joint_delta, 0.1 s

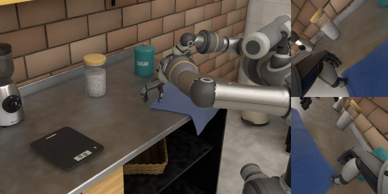R joints -12 76 53 117 74 -65 16, 577 -459 434, 0 0 -100, 100 0 0, 43, tips 12 12 104, 18 67 105, 3 67 105, -11 67 102, -23 69 92. L joints 126 -3 -94 85 59 -74 75, 667 -205 433, 0 0 -100, -94 34 0, 42, tips 13 -13 104, 18 -67 105, 3 -67 105, -10 -67 102, -23 -69 92. Torso joints 124. Camera 794 1092 1093, -6 -89 -45, -100 7 1

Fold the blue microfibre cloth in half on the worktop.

R497500493498497508500498t500502500i500498500m500499500r500498500l500498500 L489501502499491499497498t500498500i500502500m500502500r500502500l500502500
